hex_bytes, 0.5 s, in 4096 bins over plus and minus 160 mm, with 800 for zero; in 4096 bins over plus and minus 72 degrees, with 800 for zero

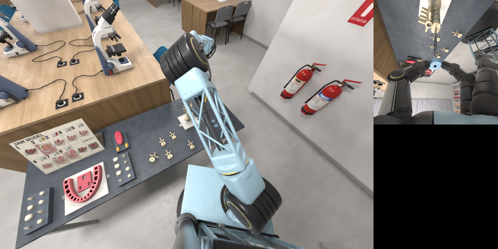R 30 594 683, -34 87 -37, 71 -2 -70, 25, tips 0 -26 175, 30 98 175, 0 22 177, -30 99 175. Camera 997, 0 84 54, 100 0 0

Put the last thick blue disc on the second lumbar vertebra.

87D8058DE80D7F6803EF9800800800800800800800800800800800800
